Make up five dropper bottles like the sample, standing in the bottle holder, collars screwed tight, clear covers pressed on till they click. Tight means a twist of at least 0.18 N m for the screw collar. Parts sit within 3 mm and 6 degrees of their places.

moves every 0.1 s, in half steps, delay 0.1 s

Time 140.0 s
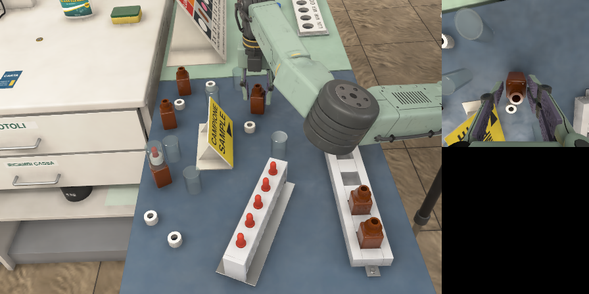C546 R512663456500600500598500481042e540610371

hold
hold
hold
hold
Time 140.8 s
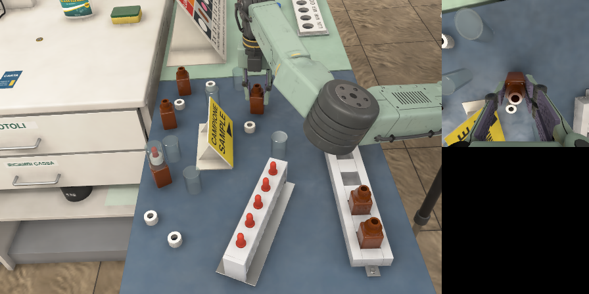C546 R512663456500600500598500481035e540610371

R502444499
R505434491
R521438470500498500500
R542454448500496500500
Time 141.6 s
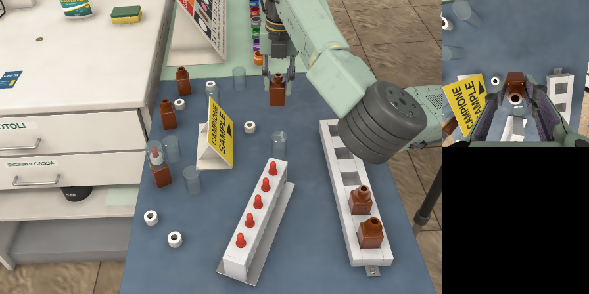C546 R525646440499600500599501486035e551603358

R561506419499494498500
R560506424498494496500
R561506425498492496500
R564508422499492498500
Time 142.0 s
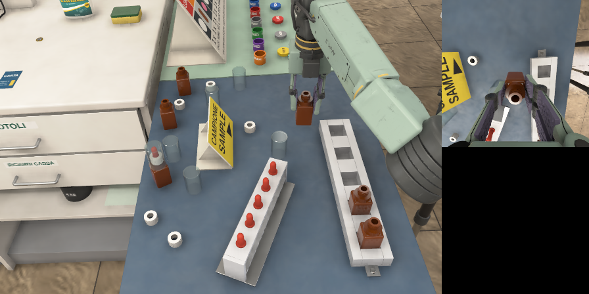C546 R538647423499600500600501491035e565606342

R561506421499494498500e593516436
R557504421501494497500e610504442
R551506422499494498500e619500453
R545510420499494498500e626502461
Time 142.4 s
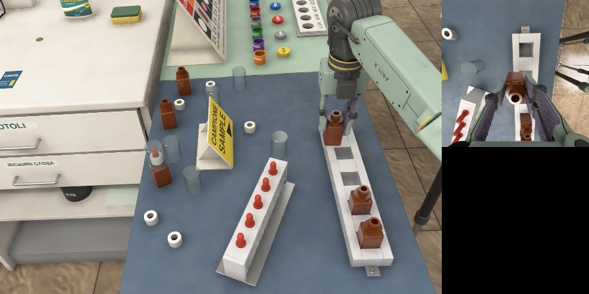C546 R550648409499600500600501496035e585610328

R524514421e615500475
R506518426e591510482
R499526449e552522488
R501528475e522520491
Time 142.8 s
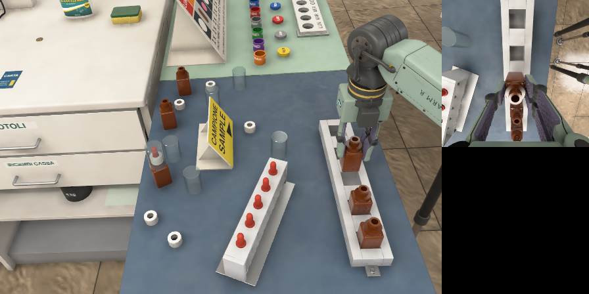C546 R556652390500600501600500498035e609611322

R502520490
hold
hold
hold
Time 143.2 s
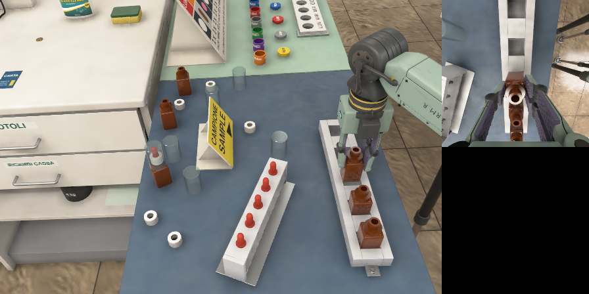C546 R556655388500600500600500498035e612614321

R500500500
R502502499
R503506496
R505506496500498500500
R505504497e512494501
R504504498e515486504
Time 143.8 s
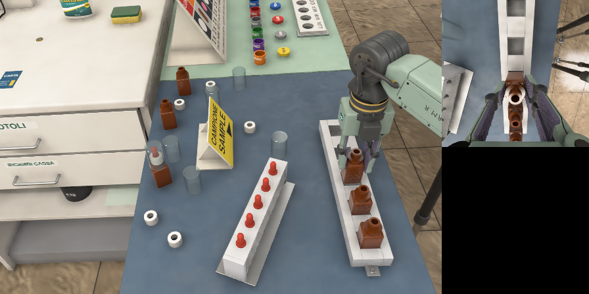C546 R557656388500600500600500498035e614615320

Re511488504
hold
hold
R498500501
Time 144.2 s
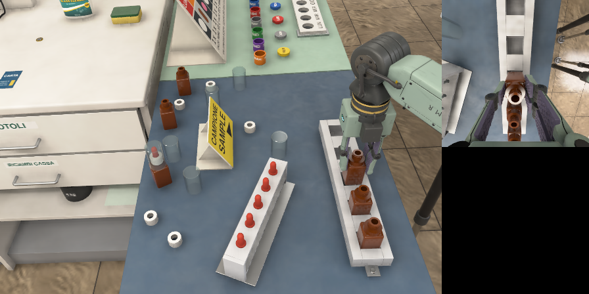C546 R557657388500600500600500499035e616613321

R498502501
R498506501
R501508502
R500508500
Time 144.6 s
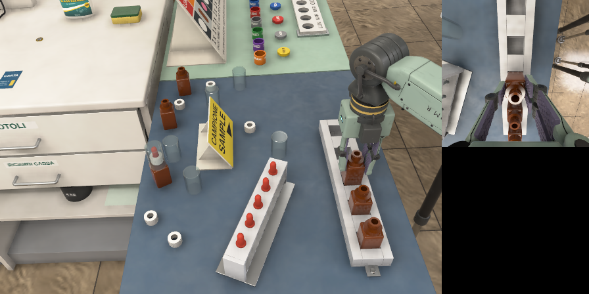C546 R557657388500600500600500499035e615613321

R500506500
R500506500
hold
hold
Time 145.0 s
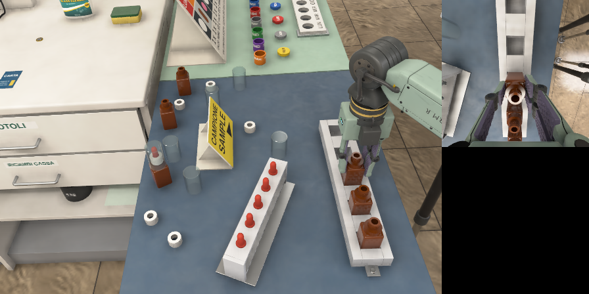C546 R557659388500600500600500499035e615614321

hold
R498504501
R498508501
R500510500
R500512500
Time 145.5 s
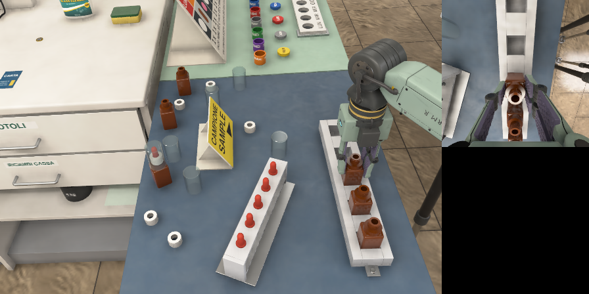C546 R557660388500600500600500499035e615614321

R500512500
R500508500
R500504500
hold
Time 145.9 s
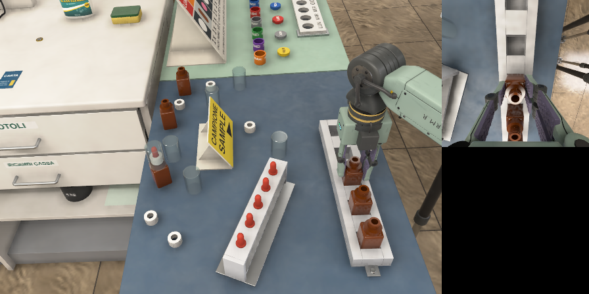C546 R557662388500600500600500499035e615615320

hold
R500502500500500500517
hold
hold
hold
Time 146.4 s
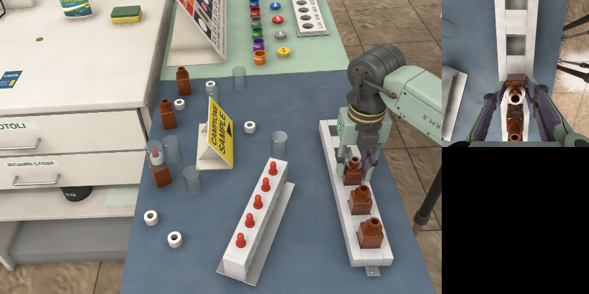C546 R557662388500600500600500499041e615615320

hold
hold
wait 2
R502484499
R502462499
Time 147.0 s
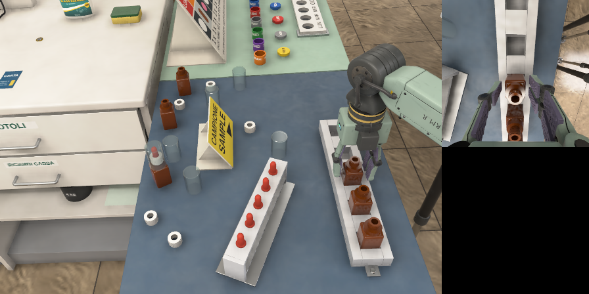C546 R557662388500600500600500499052e615615320

R500440500
R497426504
R483422511
R462430523500498500500
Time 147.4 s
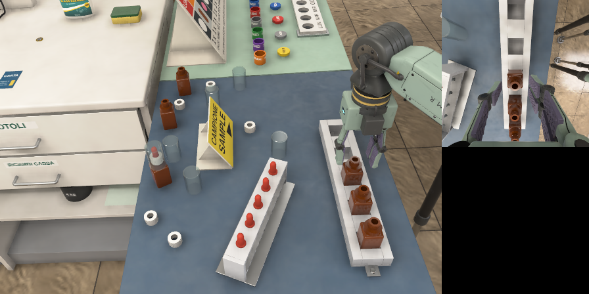C546 R557650388500600500600500499052e615610322

R436456538e433444531
R419486549500496500500
R410498553500496500500
R410502553500496500500e392496535
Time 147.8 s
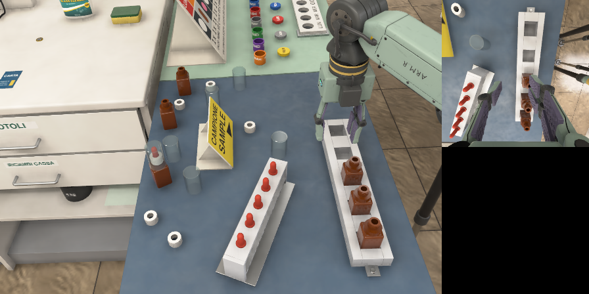C546 R544640395500600500600500501052e601599328

R413502554501496502500e393508537
R414504556501496502508
R413502558499496503500e408504549
R415504559499496503500e406520553
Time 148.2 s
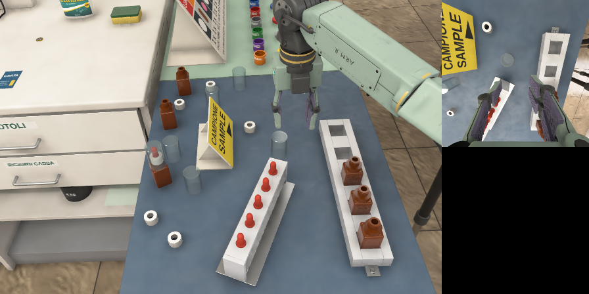C546 R525640407501600500600499504052e579597337

R414504560501496502500e415514558
R415502558501496502500
R415498558499496503500
R416498557499496503500
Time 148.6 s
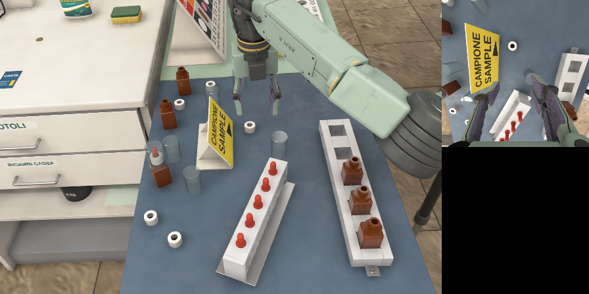C546 R507641419501600500600499507060e560599350

R415498558502496504500
R414500556502496504500
R411502555499496503500
R409508551499494503500
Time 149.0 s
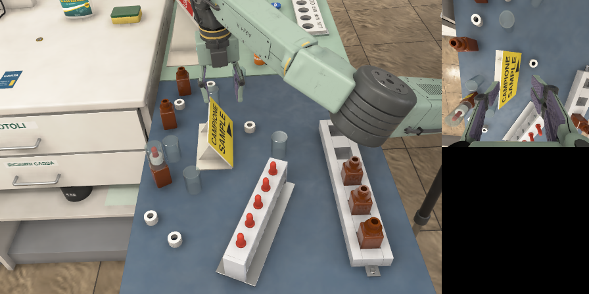C546 R488640431501600500599499510060e547600366

R407514546499494503500
R406518540499496503500
R413518536499496503500
R420516533500496504500
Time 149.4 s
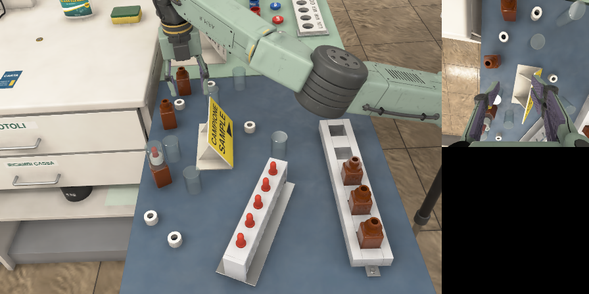C546 R471641440501600500599499514060e536603387

R435512527500496504500
R454510520
R477506511
hold
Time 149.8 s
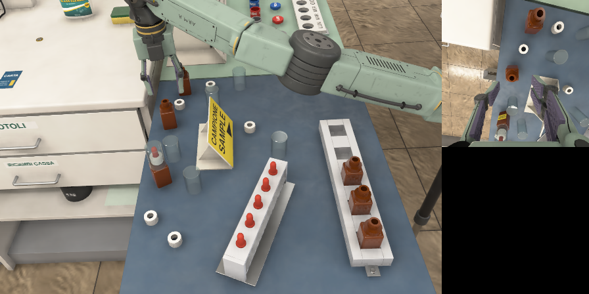C546 R456644446501600500599499517060e532608408

hold
hold
R498510501
R498520501500498500490
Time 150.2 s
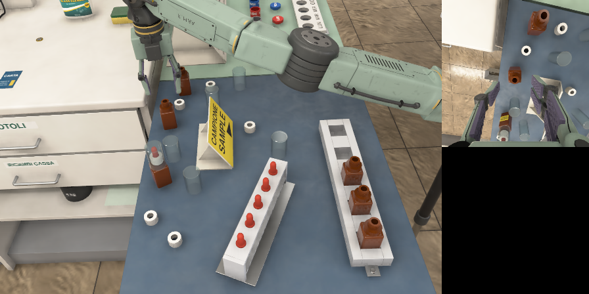C546 R454645447500600500599500516060e532608409

R498530501
R498536501
R498542501500498500500
R500546500
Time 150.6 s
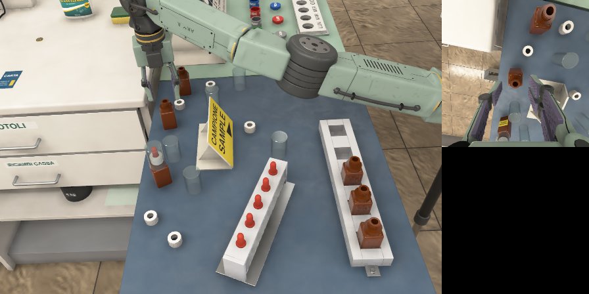C546 R454650447500600500598500517051e531611406

R500542500
R502538499
R501530497
R499522498e500502491
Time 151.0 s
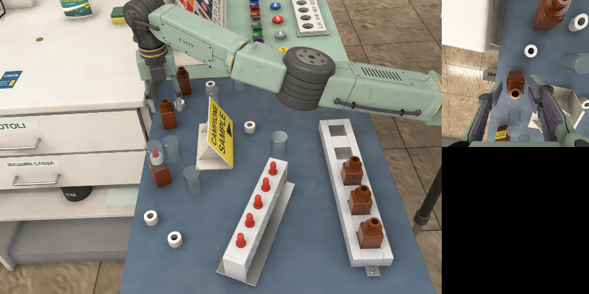C546 R454660448500600500598500518050e530614402

R500512500
hold
hold
R500498500500500500476
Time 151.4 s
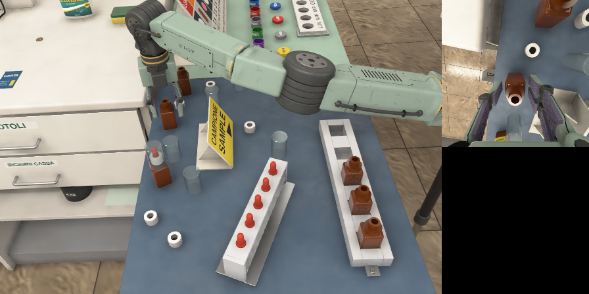C546 R454663447500600500598500518050e530615401

hold
hold
hold
hold
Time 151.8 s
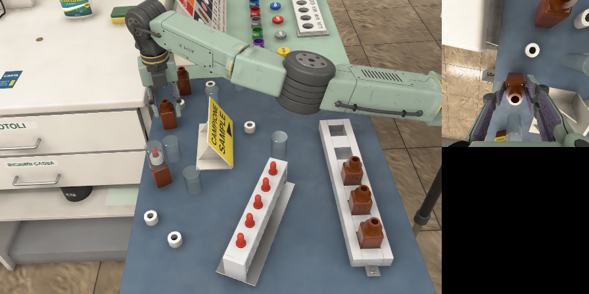C546 R454663447500600500598500518040e530615401

hold
hold
hold
hold
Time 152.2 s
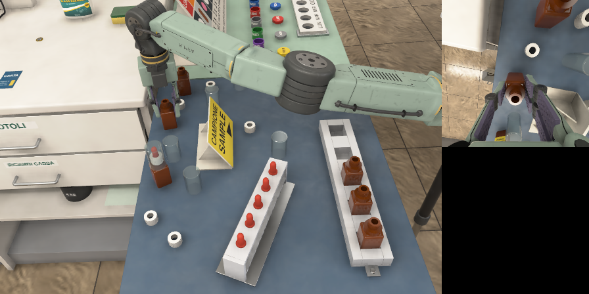C546 R454663447500600500598500518035e530615401

hold
R500484500
R499466498
R502444499
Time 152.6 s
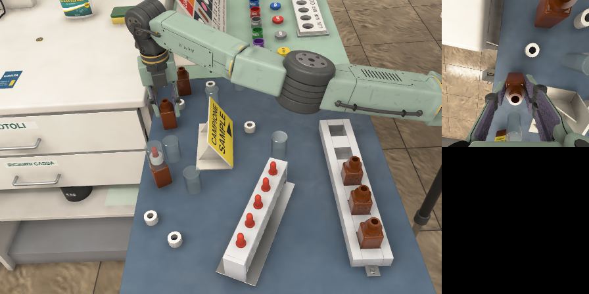C546 R454662447500600500598500518035e530614401

R506430499
R521422498500502500500
R541428498
R564440498500504500500
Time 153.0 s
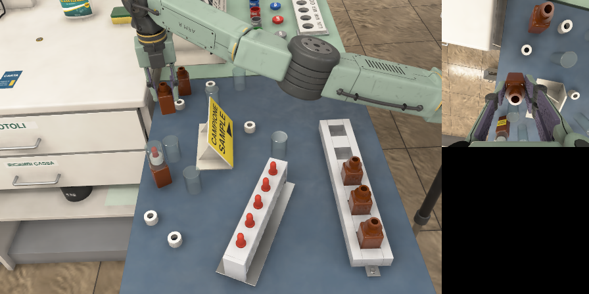C546 R456648447500600500598500518035e532608403

R581450498499506498500
R590462494499506498500
R595470489501504497500
R592482484501504497500
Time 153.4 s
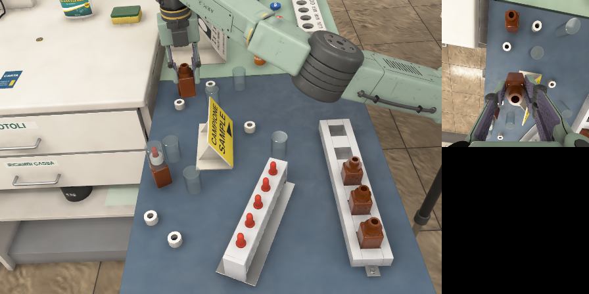C546 R472636446498600499599502514035e538599389

R590492483501504497500
R591500482500506496500e524508435
R592504479e523516438
R590508474501504497500
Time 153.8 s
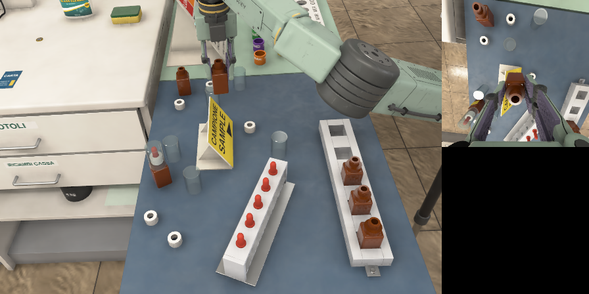C546 R492634443498600499599502511035e545596373

R587510468501504497500
R585512465501504497500
R586518462501506497500
R585524460501506497500
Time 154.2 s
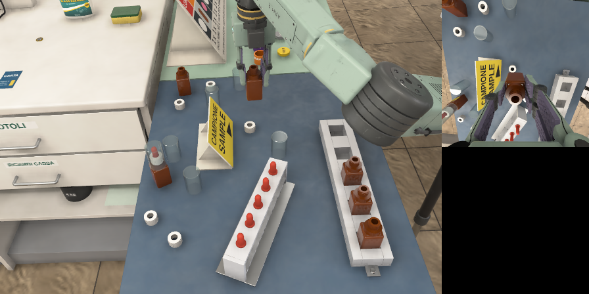C546 R509635438499600500600501508035e553597359

R584530459500506496500
R581530456
R578528455499504498500
R577526453499506498500
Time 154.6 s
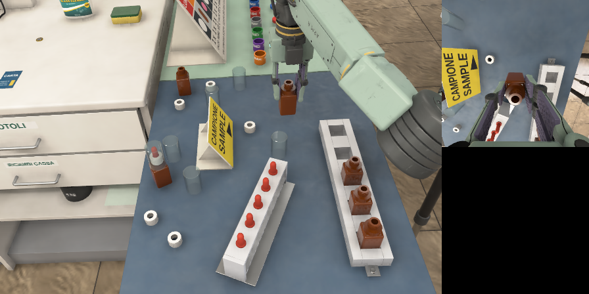C546 R529642428499600500600501504035e563600346

R577526453501506497500
R576526450501504497500e571518445
R569526446499504498500e576520447
R561526443e570534452
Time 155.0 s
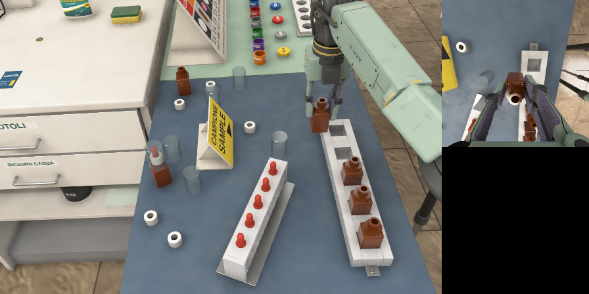C546 R546647417499600500600501500035e576605334

R545526447e559542458
R527530464e541536471
R512530488e517524485
R504520498e504512494
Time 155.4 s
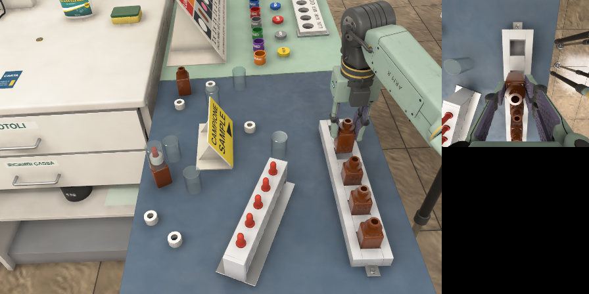C546 R557653407499600500600501498035e590613325

Re501502497
hold
hold
R500502500
R501504502
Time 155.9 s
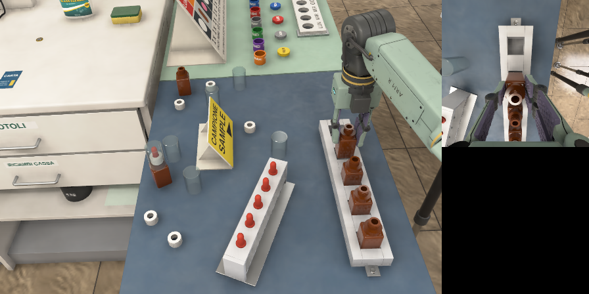C546 R557656407500600499600500498035e590614325

R501506502
R503510501
R502510499
R502508499
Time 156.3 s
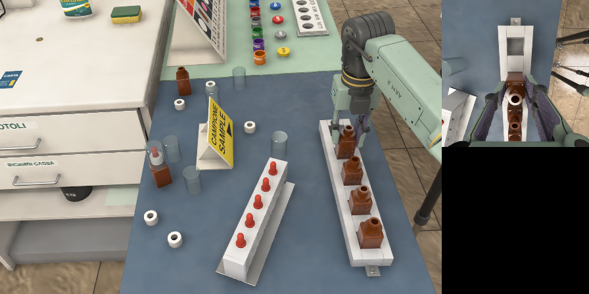C546 R557657407500600500600500498035e590615325

R502506499
R502504499
R502502499
hold
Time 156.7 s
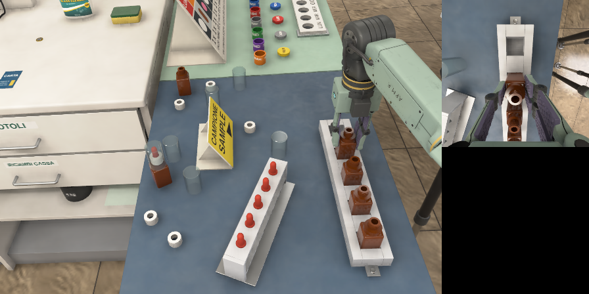C546 R557659407499600500600501499035e590615325

hold
R502504499
R502510499
R503514501
R503516501
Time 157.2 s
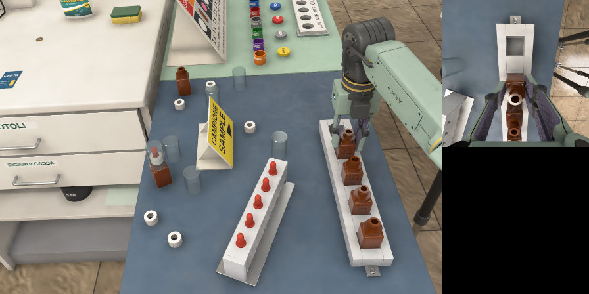C546 R557660407499600500600501499035e590616324

R502514499
R502508499
R502506499
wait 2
R502506499500500500517
